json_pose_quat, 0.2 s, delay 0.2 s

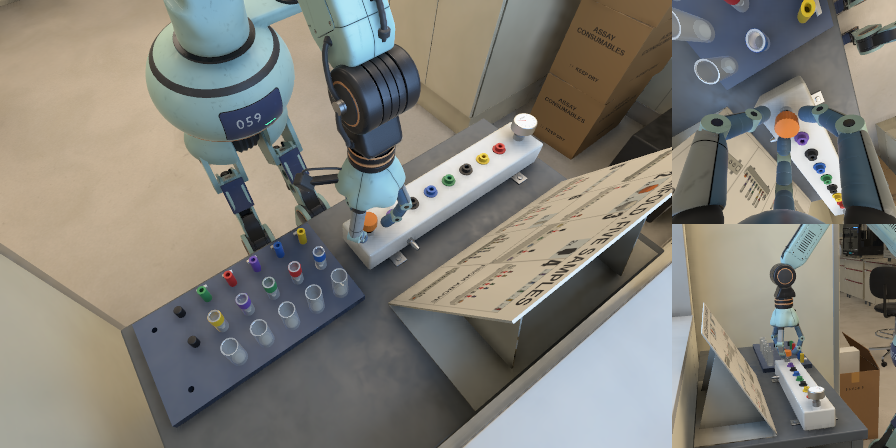R 472 10 72, 0 0 -100, -53 85 0, 38, tips 0 -26 146, 23 14 146, -23 13 146. Base. Camera 746 -203 592, -48 27 -83, 56 83 -5
{"arm": {"position": [0.472, 0.010, 0.072], "rotation": [0.002, 0.275, -0.961, 0.001], "gripper": 0.038, "thumb": [0.000, -0.026, 0.146], "index": [0.023, 0.014, 0.146], "middle": [-0.023, 0.013, 0.146]}, "base": [0.000, 0.000, 0.000]}

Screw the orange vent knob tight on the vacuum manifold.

{"arm": {"position": [0.473, 0.011, 0.072], "rotation": [0.002, 0.621, -0.784, 0.001], "thumb": [0.000, -0.027, 0.146], "middle": [-0.023, 0.014, 0.146]}}
